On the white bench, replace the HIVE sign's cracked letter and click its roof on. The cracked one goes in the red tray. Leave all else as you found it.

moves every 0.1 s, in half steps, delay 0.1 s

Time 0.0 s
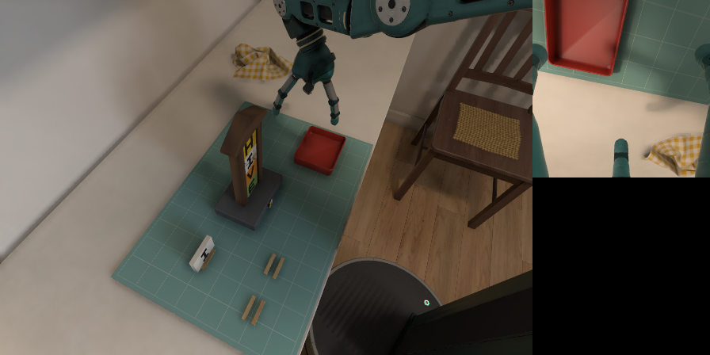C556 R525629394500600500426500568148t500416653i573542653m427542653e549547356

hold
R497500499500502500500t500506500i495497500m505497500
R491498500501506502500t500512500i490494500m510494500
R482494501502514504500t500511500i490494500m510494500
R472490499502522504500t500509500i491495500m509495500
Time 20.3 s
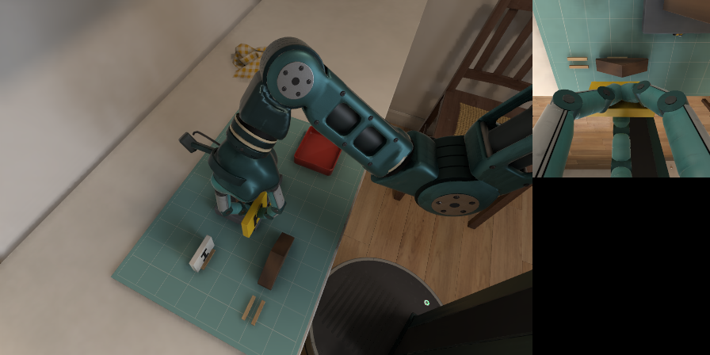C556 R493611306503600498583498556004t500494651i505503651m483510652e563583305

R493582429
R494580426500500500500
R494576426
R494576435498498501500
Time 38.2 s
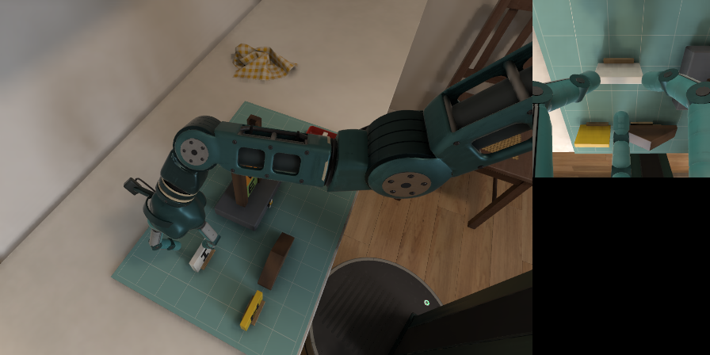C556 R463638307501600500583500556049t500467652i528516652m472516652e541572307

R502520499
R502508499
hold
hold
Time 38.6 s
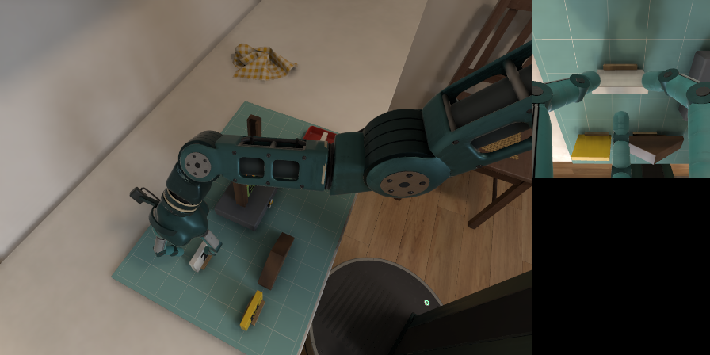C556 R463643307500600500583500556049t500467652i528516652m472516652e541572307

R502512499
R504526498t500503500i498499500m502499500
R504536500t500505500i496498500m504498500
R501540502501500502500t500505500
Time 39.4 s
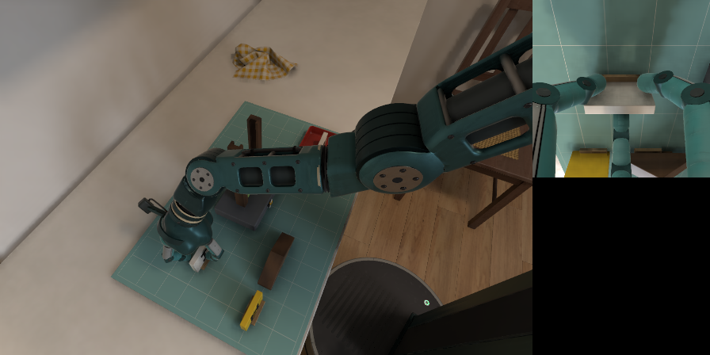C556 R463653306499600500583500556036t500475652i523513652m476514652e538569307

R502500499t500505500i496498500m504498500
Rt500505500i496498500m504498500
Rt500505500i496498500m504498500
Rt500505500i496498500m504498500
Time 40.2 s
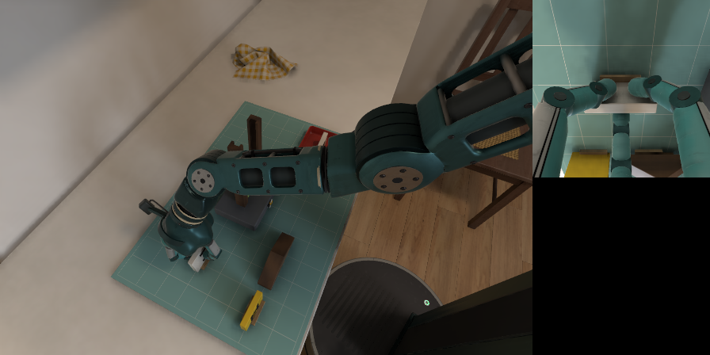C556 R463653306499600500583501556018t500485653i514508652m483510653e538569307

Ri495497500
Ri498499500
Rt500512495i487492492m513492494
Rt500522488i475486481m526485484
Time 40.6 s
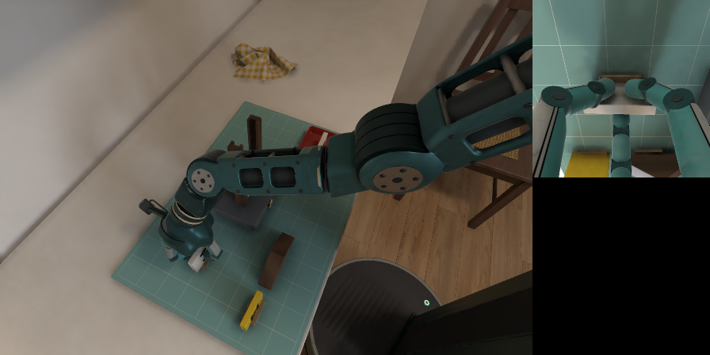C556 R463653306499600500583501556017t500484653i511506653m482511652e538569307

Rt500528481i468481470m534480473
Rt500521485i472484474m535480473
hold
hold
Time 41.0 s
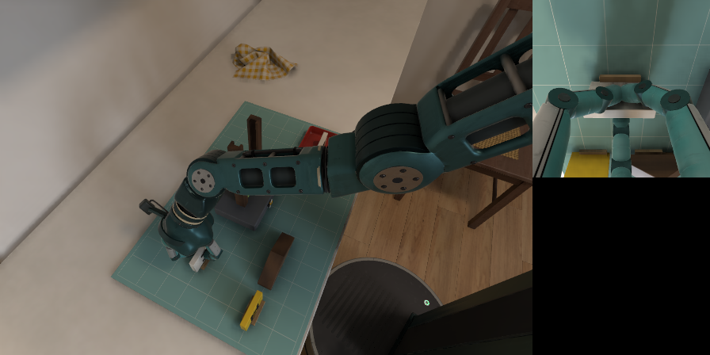C556 R463653306499600500583501556006t500494648i506503649m482510652e538569307

R500488500
R498470501
R498444513501500502500
R498422526499500503500
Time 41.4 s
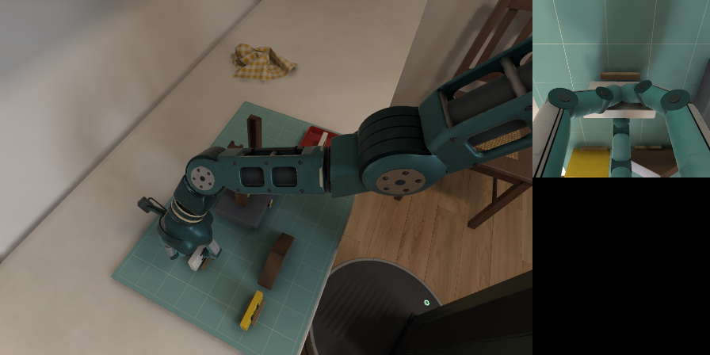C556 R463650306499600500583501556006t500494648i506503649m482510652e540571307

R502410538498500505500
R507404546498500505500
R508406548500500504500
R510408547499500503500
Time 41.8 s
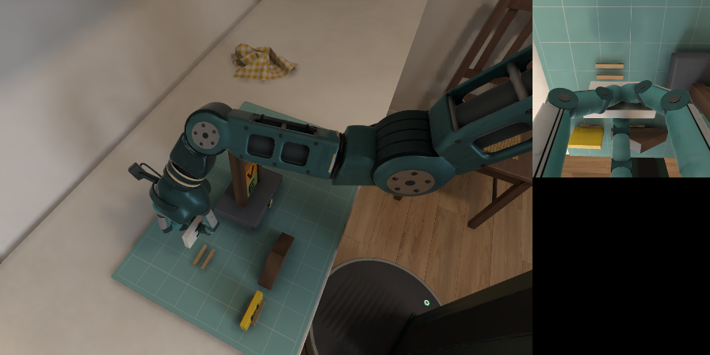C556 R463631314495600500583505556006t500494648i506503649m482510652e545574309

R510410552499500503500
R511410558501500506500
R514406560499500507500
R521404559499500507500
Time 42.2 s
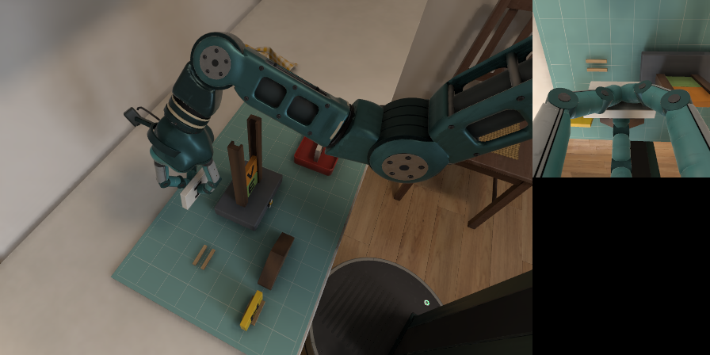C556 R465611325490600500582508556005t500494648i506503649m482510652e545573315

R533412562502500508500
R548428563501500506500
R560446556500498504500
R567464548
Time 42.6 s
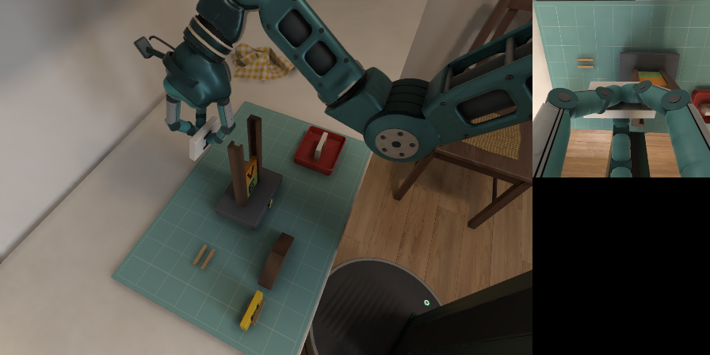C556 R473592339484599500582513556005t500494648i506503649m482510652e546572322

R564484534499498498500
R552502520498498496500
R532512508498498496500
R513512502i473485476
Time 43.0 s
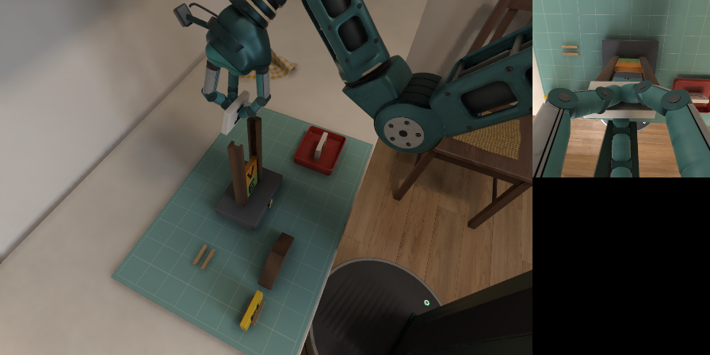C556 R486587346483599499581514557005t500494648i506503649m482510652e552574326

R503508501
hold
hold
hold
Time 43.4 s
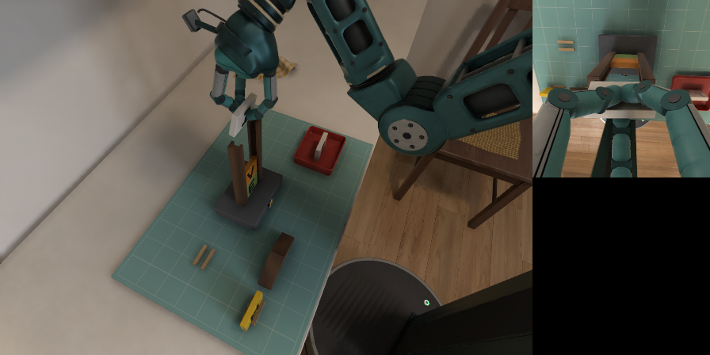C556 R488589347484599499581513558005t500494648i506503649m482510652e553574326

R502502499501500497500
R501506497
R499510498501500497500
R501512497503502496500
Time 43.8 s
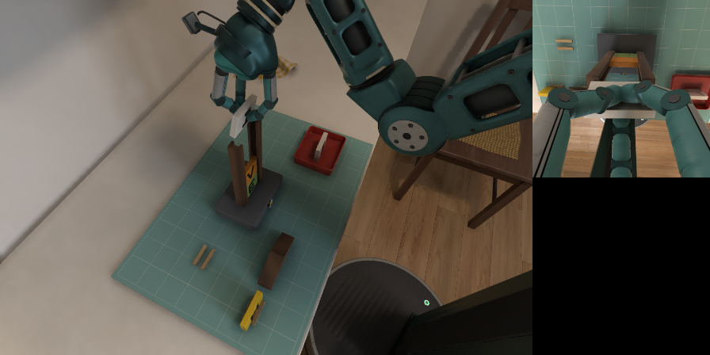C556 R488590347486599499581512558005t500494648i506503649m482510652e553574326

R504510498504506498500
R504508498502508499500
R504508498500506500500
R504508498
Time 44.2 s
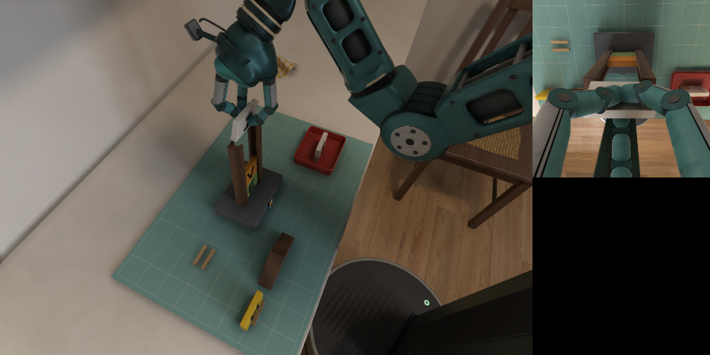C556 R488592346487599501583510554005t500494648i506503649m482510652e554575325

R504506498500502500500
R503504501500500500500
R504502503502498499500
R503502501504496498500
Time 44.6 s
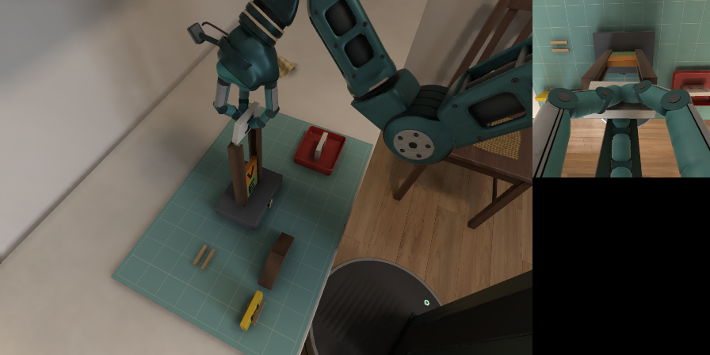C556 R489594346487599502583510554005t500494648i506503649m482510652e555576324

R502504499507494496500
R501504497509492495500
R501502497509494495500
R499504498503496494500
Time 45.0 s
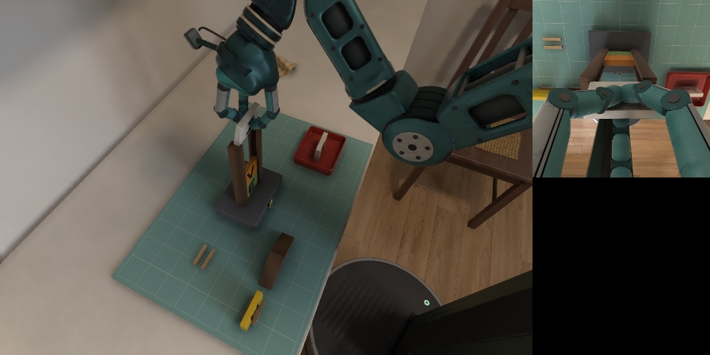C556 R489594346489599506581505559005t500494648i506503649m482510652e555576323

R494506501498498488500
R492508502493500483500
R492510502493500483500
R492510502494500485500
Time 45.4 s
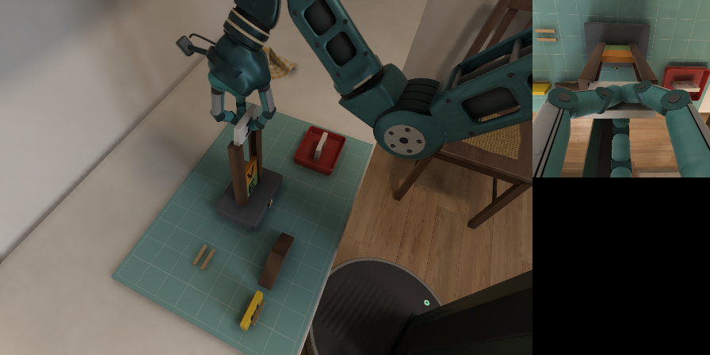C556 R488596346499600504580498559005t500494648i506503649m482510652e551574324

R494506501495500491500
hold
hold
R500510500
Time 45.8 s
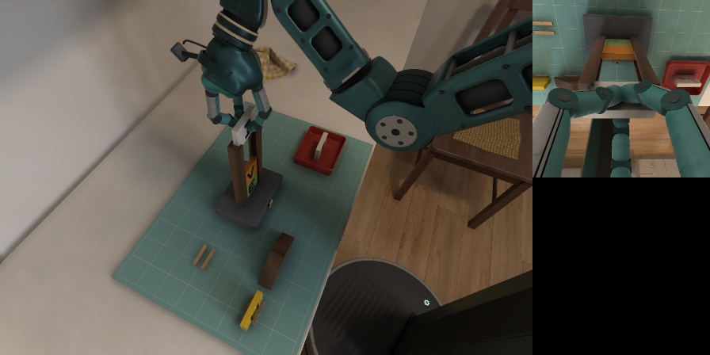C556 R488597346505600501580495559005t500494648i506503649m482510652e547571326

R500526500502500499500
R500542500
R498552501
R499556503
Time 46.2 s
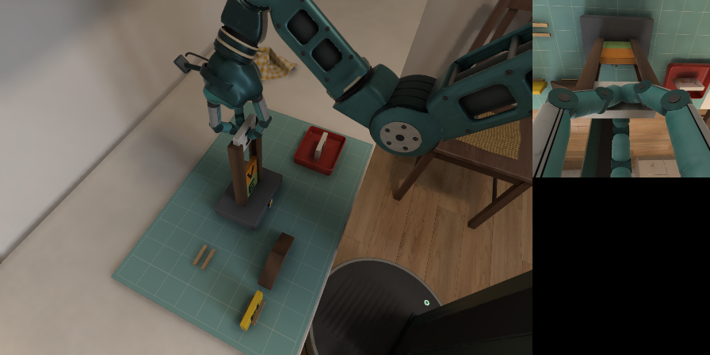C556 R487604346506600502580494559005t500494648i506503649m482510652e549573324

R499556503
R499554503
R497548504
R499536503
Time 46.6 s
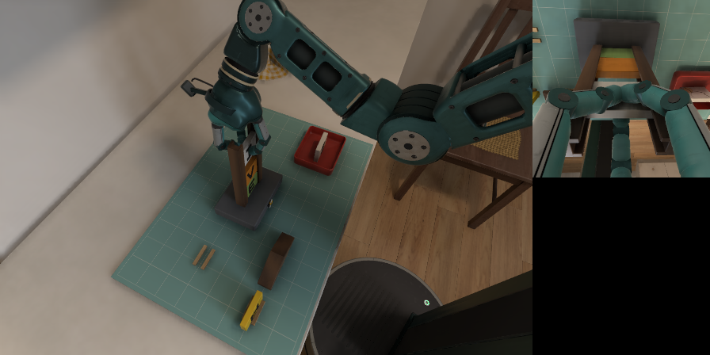C556 R487616346506600502580494559005t500494648i505503649m482510652e552575323

R500526500
R500516500
R500512500t500518488m534480474
Rt500508494i484491486m525485483
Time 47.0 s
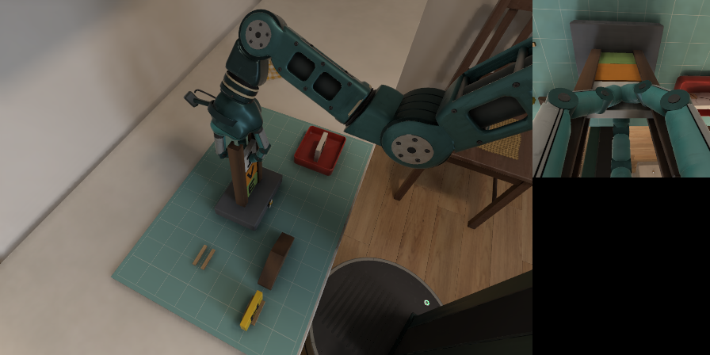C556 R487621346505600502580494559005t500494648i505503649m482510652e553576322

R500504500t500489502i505503499m506497496
Rt500475504i521512503m491505500
Rt500475505i523513504m489506501
R498500501t500481503i521512504m488507501
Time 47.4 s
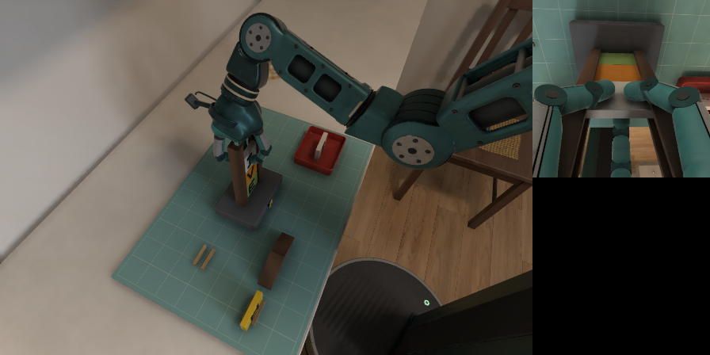C556 R488622346505600502580494559027t500478651i516509650m479512651e554576322

Rt500493501i509505502m494504501
R500498500t500499500i502501500m499501500
R502486499
R502472499
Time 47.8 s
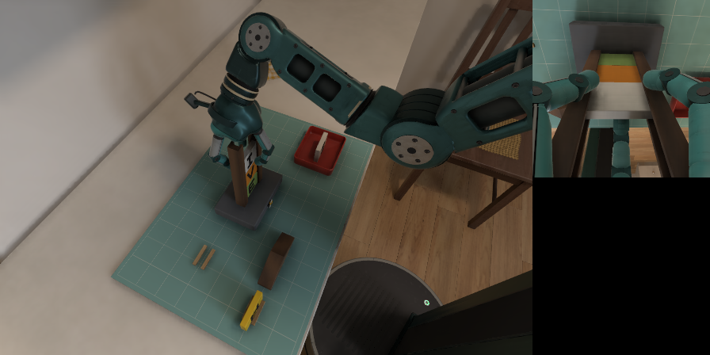C556 R487621346505600502580494559050t500467653i529517652m471517652e554576322

R499456498
R499442498
R501436497
R499434498
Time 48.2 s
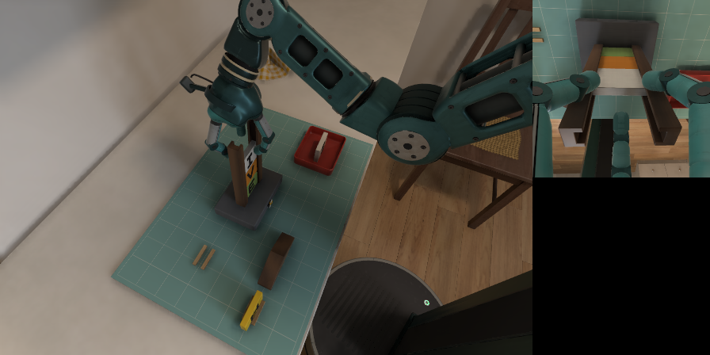C556 R487610346505600502580495559049t500467652i528516652m471516652e552575323

R497434499
R500438496
R499450473502500499500
R498464446
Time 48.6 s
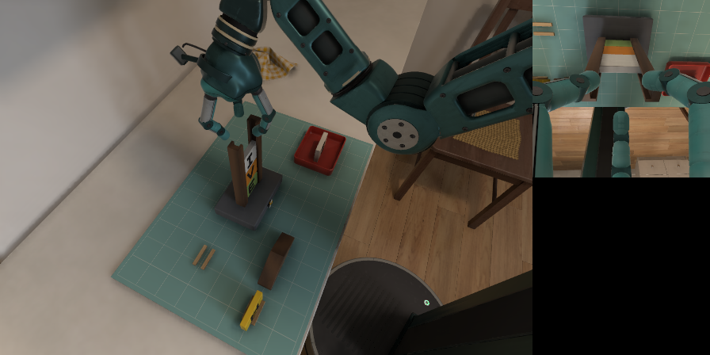C556 R487596345505600502580495559049t500467652i528516652m471516652e548572325

R500474420501502502500
R501486404
R501512397501500502500
R502534399501500502500
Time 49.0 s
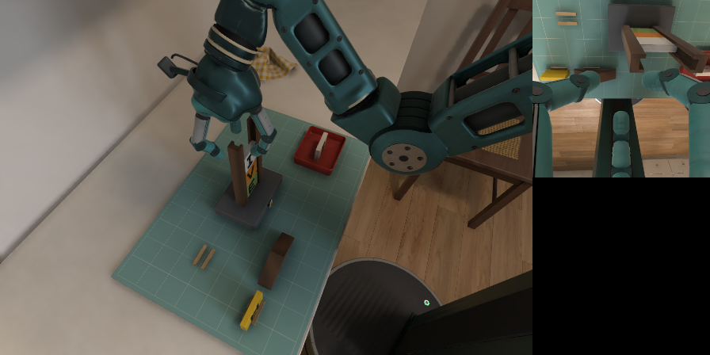C556 R487592327504600504581495559049t500467652i528516652m471516652e547574317

R503552408498502501500
R501562418496502502500
R500570425497502504500
R503574430
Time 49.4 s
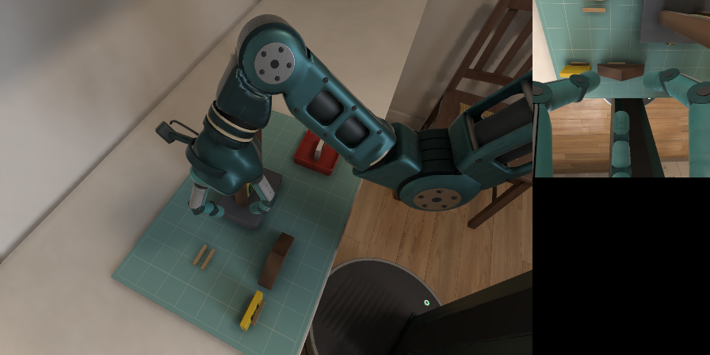C556 R487604307503600503581496558049t500467652i528516652m471516652e554579306

R509576432497500504500
R513578432497502504500
R510580431497502504500
R508580434497502504500
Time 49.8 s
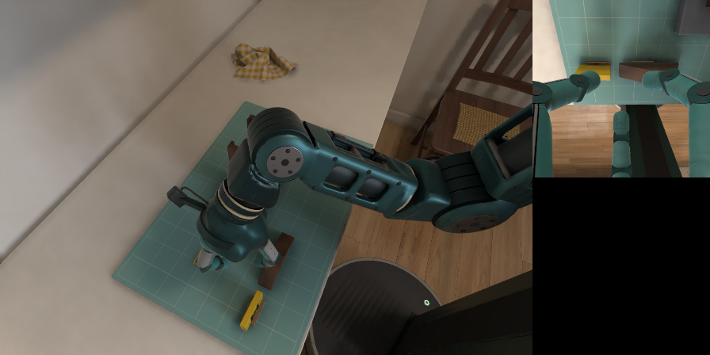C556 R489621291501600502582498557049t500467652i528516652m471516652e564584300

R505580443
R501574452
R501560468496500502500
R501544481
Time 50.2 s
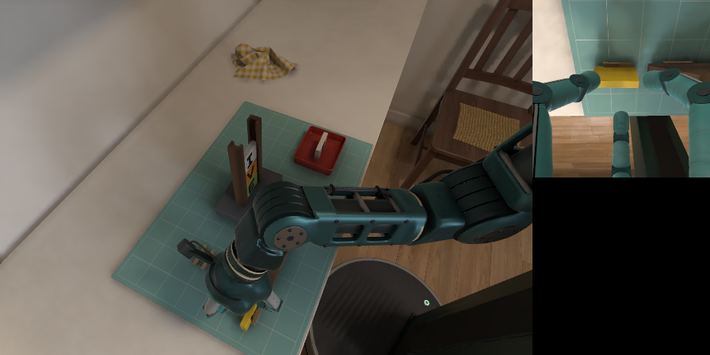C556 R490638279500600501583499556049t500467652i528516652m471516652e569585297

R501528490
R501516497
hold
R500502500
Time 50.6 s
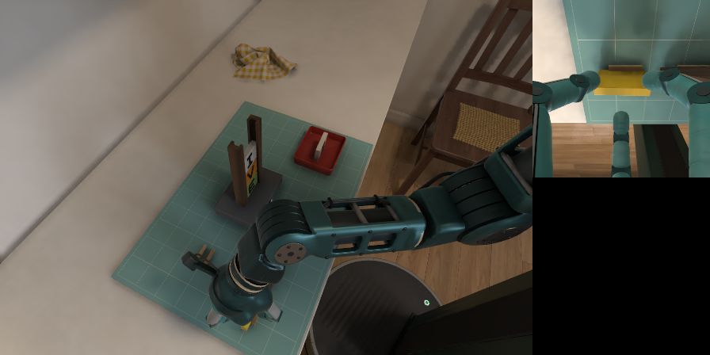C556 R490644277500600500583500556049t500467652i528516652m471516652e570585296

hold
hold
R503512501500502500500
R507526501t500503500i498499500m502499500
R507536501t500505500i496498500m504498500
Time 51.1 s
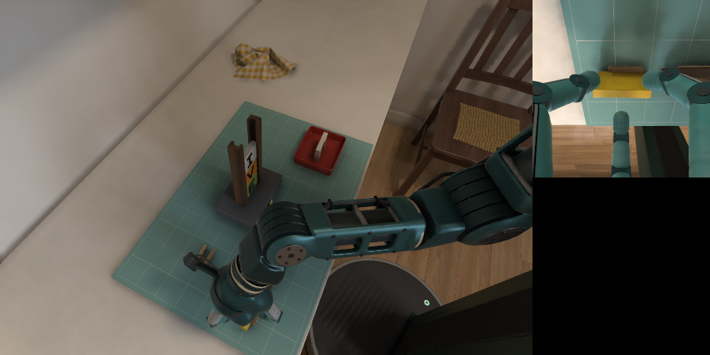C556 R490646277500600500583500555049t500467652i528516652m471516652e570585296

R504540500t500505500m504498500
R503530501t500505500i496498500m504498500
R500516500t500505500i496498500m504498500
R498508501t500505500m504498500
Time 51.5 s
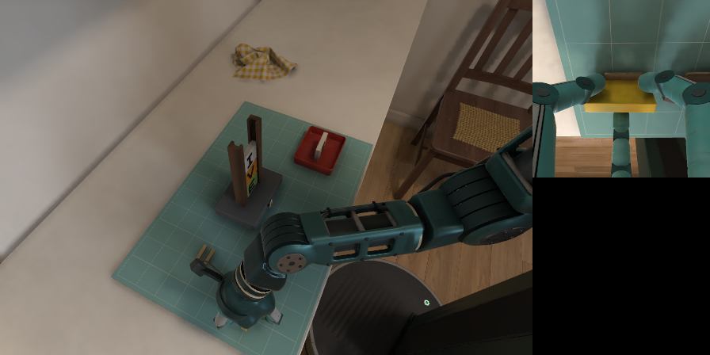C556 R491653277500600500583500556038t500474652i524514652m476514652e571585296

Rt500505500i496498500m504498500
Rt500505500i496498500m504498500
Rt500505500m504498500
Rt500505500i496498500m504498500
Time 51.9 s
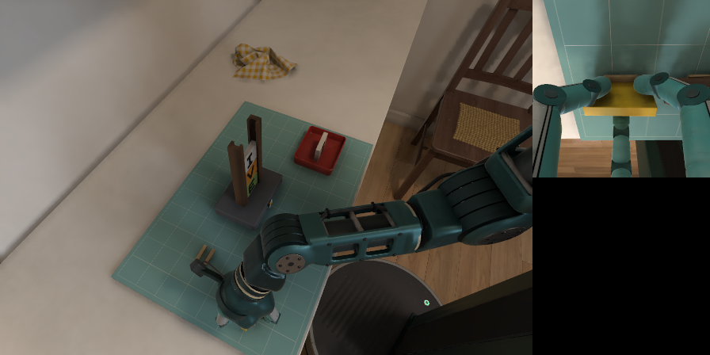C556 R491653277500600500583500556027t500480652i520511652m480511652e570585296

Rt500505500i496498500m504498500
Rt500505500i496498500m504498500
Rt500505500i496498500m501500500
Rt500505500i496498501
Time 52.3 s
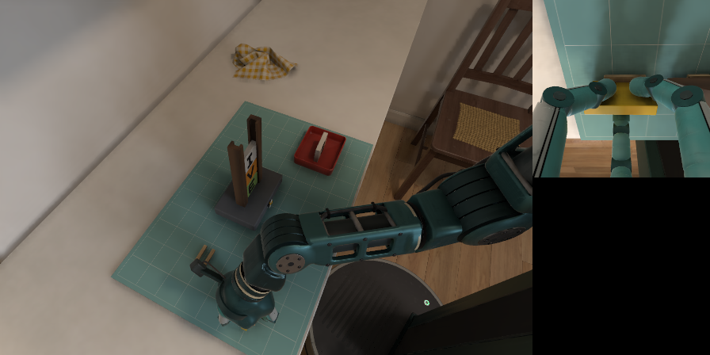C556 R491653277500600500583500555018t500485653i516509652m483510653e570585296

Rt500506499i496498500
Rt500506499i496497500
Rt500506499i495497499
Rt500506500i495497500
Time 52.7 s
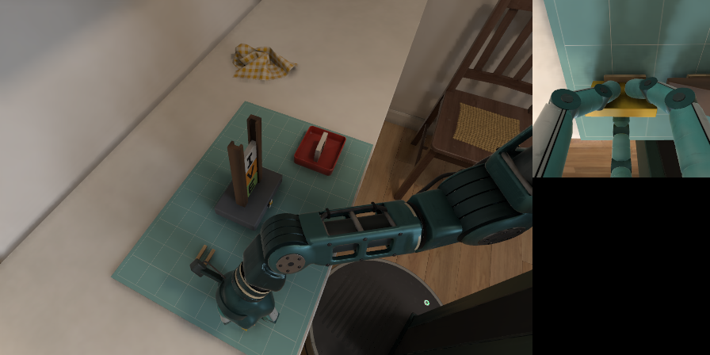C556 R491653277500600500583500555013t500491653i511506653m481511653e570585296

Ri496497500
Ri496498500m502499499
Rt500504498i498499499m504498498
Rt500514492i485491490m517490491
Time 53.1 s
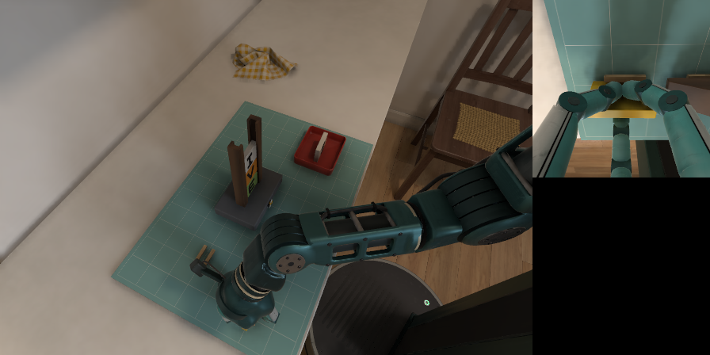C556 R491653277499600500583500555009t500493654i508505653m481511654e570585296

Rt500524484i473485478m530483481
R500498500t500530477i466481468m537479471
R500486500m536479472
R499472503t500529479i468482470
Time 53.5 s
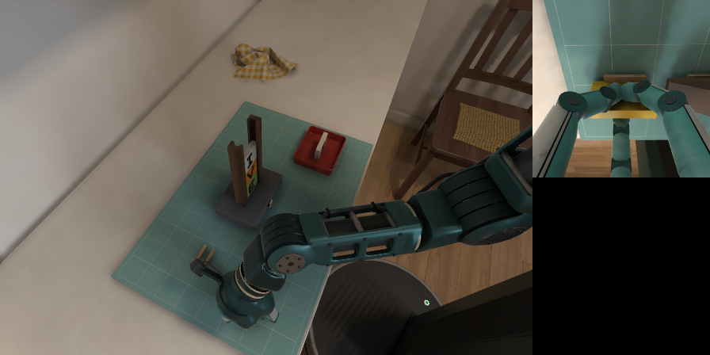C556 R491653277500600500583500555004t500495652i506503651m483510652e570585296

R493450517501500502500t500529479
R487434534502500504500
R478428553500500504500
R471430568498498505500
